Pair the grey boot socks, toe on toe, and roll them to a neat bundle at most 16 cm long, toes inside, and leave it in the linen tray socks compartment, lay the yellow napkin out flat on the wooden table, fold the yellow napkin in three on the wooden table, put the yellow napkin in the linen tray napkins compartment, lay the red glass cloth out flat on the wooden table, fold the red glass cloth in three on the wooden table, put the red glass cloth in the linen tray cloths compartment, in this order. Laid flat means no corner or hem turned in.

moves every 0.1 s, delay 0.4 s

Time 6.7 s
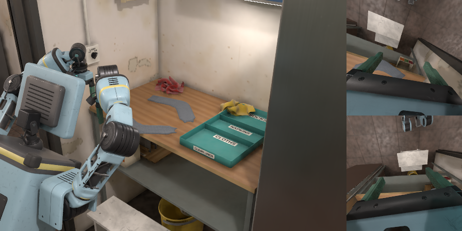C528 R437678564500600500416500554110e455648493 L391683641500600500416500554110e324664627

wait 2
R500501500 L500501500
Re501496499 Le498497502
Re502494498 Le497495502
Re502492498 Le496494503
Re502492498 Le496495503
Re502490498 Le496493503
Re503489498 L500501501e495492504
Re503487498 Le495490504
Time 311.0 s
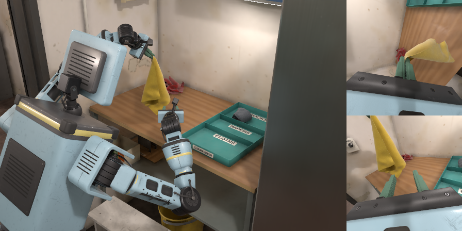C528 R493693635498512599600500502046e507735522 L470648685549566556456575450002e378653660

hold
hold
hold
hold
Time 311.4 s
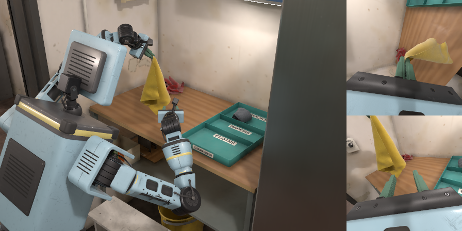C528 R493693635498512599600500502046e507735522 L470648685549566556456575450002e378653660

hold
hold
hold
hold
hold
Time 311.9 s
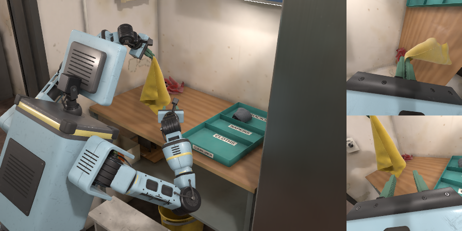C528 R493693635498512599600500502046e507735522 L470648685549566556456575450002e378653660

hold
hold
hold
hold
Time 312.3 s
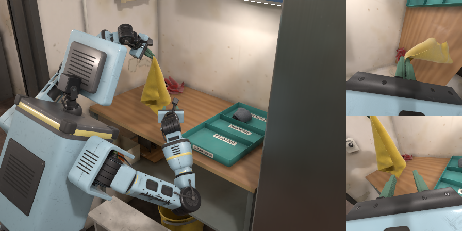C528 R493693635498512599600500502046e507735522 L470648685549566556456575450002e378653660

hold
hold
R500500501500499500500
R500501504500496500500
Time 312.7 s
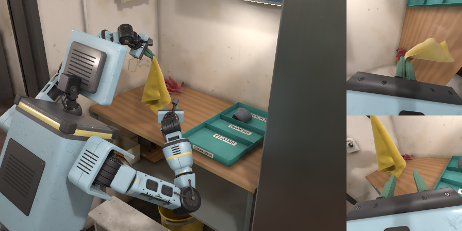C528 R493693635498512599600500502046e507735522 L470648685549566556456575450002e378653660

R500502508500494500500
R501504513500490500500
R501504517500487500500
R502503519501484500500
R500504520501483500503
R499503520501483501500
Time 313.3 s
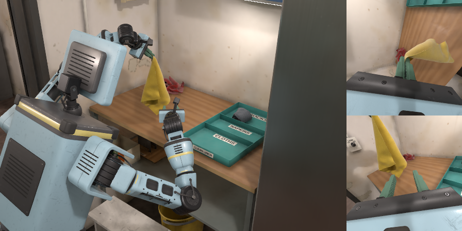C528 R493693637493512599600500507046e508734522 L470648685549566556456575450002e378653660

R496503520501482501495
R494502520501482500500
R492502520501482500500
R491501519501482500500
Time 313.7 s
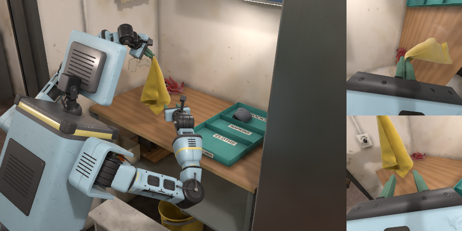C528 R493695644474511596596500526046e510728526 L470648685549566556456575450002e378653659

R490501518501482501500
R489501517501484501500
R489501516501486500500
R491500512500489500500
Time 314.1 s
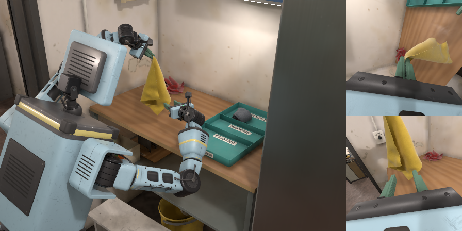C528 R491696654446510584584500554044e507726541 L470648685549566556456575450002e378653659

R494500509500493500500
R497501505500496500500
R499500501500499500500
hold
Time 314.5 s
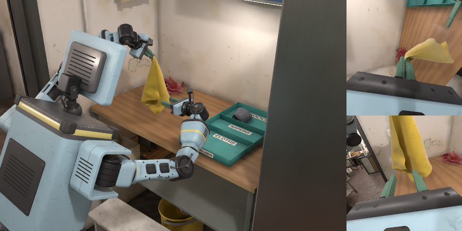C528 R486696661427508568568500573044e501719556 L470648685549566556456575450002e378653659

hold
hold
hold
hold
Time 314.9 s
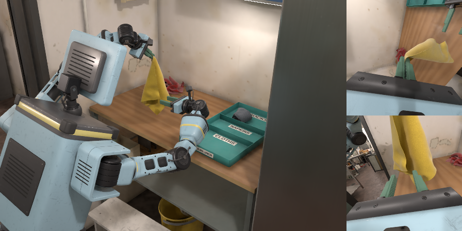C528 R484696664422507562562500578044e498715562 L470648685549566556456575450002e378653660

hold
R498500502
R495500505500500500503
R491500508
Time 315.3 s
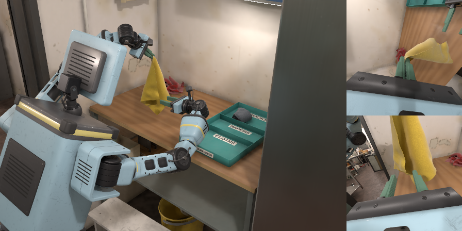C528 R484696664422507562563500578044e498715561 L470648685549566556456575450002e378653660

R489501509500500500495
R487501511
R485501513
R486501512
R487501510
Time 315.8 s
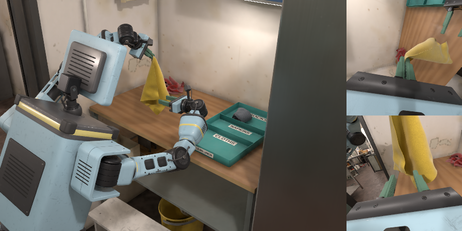C528 R482696665422507562563500578047e497715563 L470648685549566556456575450002e378653660

R491500508
R493500505
hold
R499501501
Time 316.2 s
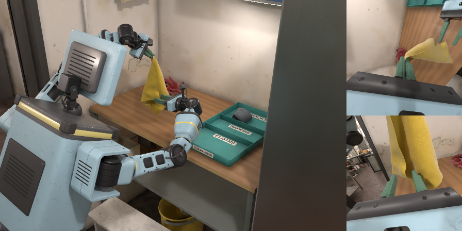C528 R476697670422507562562500578041e494715566 L470648685549566556456575450002e378653659

hold
R500500500500500500479
hold
hold
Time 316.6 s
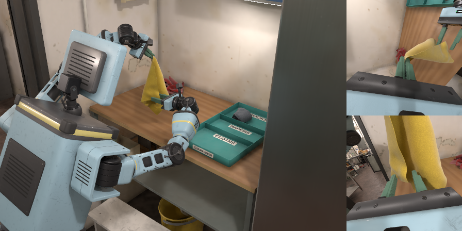C528 R473697673422507562563500578041e493714568 L470648685549566556456575450002e378653659

hold
R500500500500500500490
R500500500500500500490
R500500500500500500495
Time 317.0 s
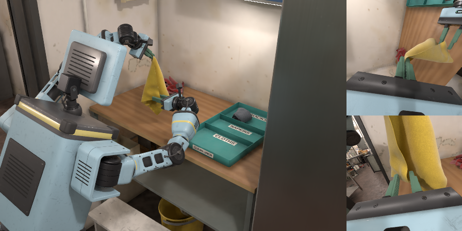C528 R473697673422507562563500578027e492714568 L470648685549566556456575450002e378653660

R500500500500500500495
hold
hold
hold
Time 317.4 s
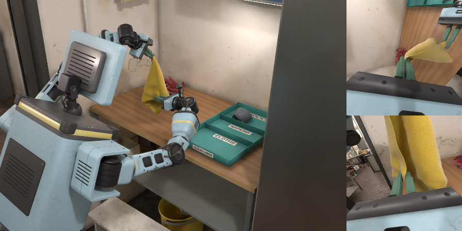C528 R473697673422507562563500578010e492714568 L470648685549566556456575450002e378653660

hold
hold
hold
hold
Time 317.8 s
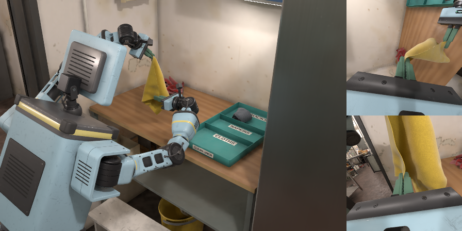C528 R473697673422507562563500578002e492714568 L470648685549566556456575450002e378653660

hold
hold
hold
hold
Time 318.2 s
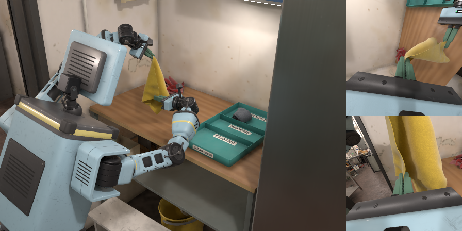C528 R473697673422507562563500578002e492714568 L470648685549566556456575450002e378653660

hold
hold
hold
hold
hold
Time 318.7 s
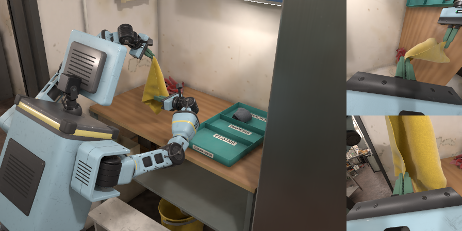C528 R473697673422507562563500578002e492714568 L470648685549566556456575450002e378653660

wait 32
R503499499500501497500 L499501501
R506498499499503495500 L499502503
R510496498498504492500 L499504506501500499500
R512496498498505490500 L498505507
R515496497498506487500 L498506508501501499500
R516495497498507486500 L498506508
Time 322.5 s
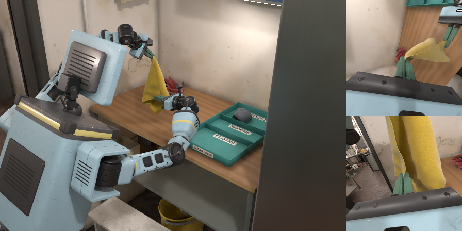C528 R474697673423510563564499577002e493714568 L470648685549566556456575450002e378653660

R517494497497507486500 L498506509501500499500
R516494498497507486500 L499507509
R515494498497507486500 L499507509501500499500
R515494498498507486500 L499507508502500499500
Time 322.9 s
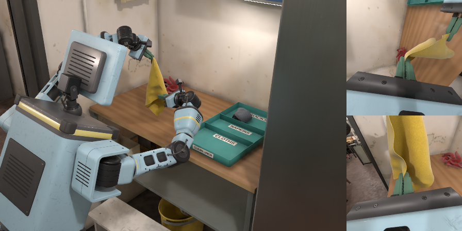C528 R478695672430521568568491573002e497710565 L469650688550565557457576451002e376655662

R515492499498507485500 L500507508
R515492499497507485500 L501507508501500499500
R515492499497507486500 L500507509501500499500
R515493500497508486500 L501508509501500499500
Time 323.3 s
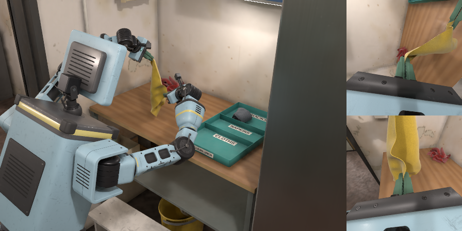C528 R486692671446540574573477565002e502704561 L468653692551564558458577452002e374657664

R514492500498508486500 L501508509501500499500
R514490500498507486500 L501509509501500499500
R514490500497507486500 L502509509501500499500
R513490500497507485500 L502509509502500499500
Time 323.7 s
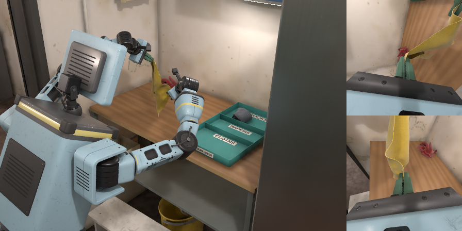C528 R493689670464552577573464558002e505696559 L469657696552562559459579454002e373660665

R513491501497507485500 L502509509
R513490502497507486500 L503509509501500499500
R512491503498507486500 L503509509501500498500
R511491503498507486500 L504508508
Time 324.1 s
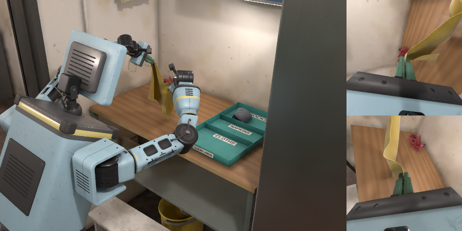C528 R499685670485561578570450552002e506688559 L469660700553560560460580455002e372662667

R511492503497507486500 L504508507501500499500
R512491504497507485500 L505508507502500499500
R512492505498508485500 L505509508
R511492505498508486500 L505509508501500499500
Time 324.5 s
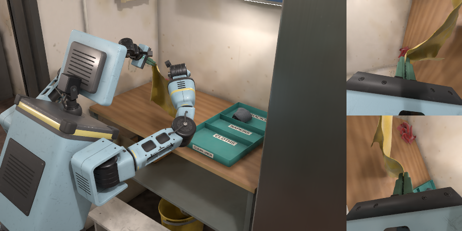C528 R504681671505564577563439547002e504680560 L470664703554558561461581456002e371665668

R510493505497507486500 L505508508501500499500
R510492506497507486500 L505508508501500499500
R509492506498507487500 L505508507501500499500
R508493505498506488500 L505507506501500499500
